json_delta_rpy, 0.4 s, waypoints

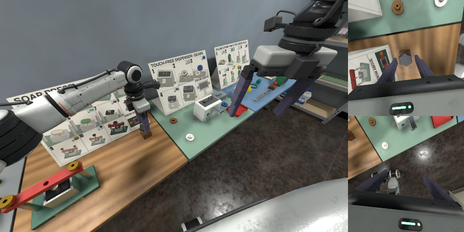R 321 -330 1047, 0 0 -100, -28 -96 0, 128. L 542 -1 855, 0 0 -100, -96 -30 0, 61. Base. Camera 148 -25 1279, 68 -22 -70, -30 -95 0

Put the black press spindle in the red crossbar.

{"right": {"position": {"x": 0.0, "y": 0.0, "z": -0.5}, "rotation": {"roll": 0.0, "pitch": 0.1, "yaw": 0.0}}, "left": {"position": {"x": 0.4, "y": 0.6, "z": -10.2}}, "base": {"forward": 0.0, "left": 0.1, "turn_left": 0.0}}
